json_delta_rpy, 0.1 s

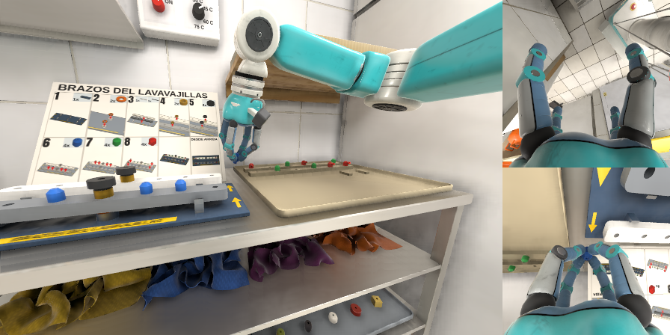R 484 -239 88, 34 -2 -94, 80 53 28, 11, tips 0 -11 123, 12 0 123, 0 14 123, -12 0 123. L 295 340 127, 0 0 -100, 0 -100 0, 126, tips 0 73 123, 73 0 123, 0 -73 123, -73 0 123. Base. Head -34 12. Camera 155 -53 136, 81 -55 -20, -56 -83 0

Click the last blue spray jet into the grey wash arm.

{"right": {"position": {"x": 0.7, "y": 23.7, "z": 3.1}, "rotation": {"roll": -0.1, "pitch": 1.6, "yaw": -0.9}, "grip": 0.00}}
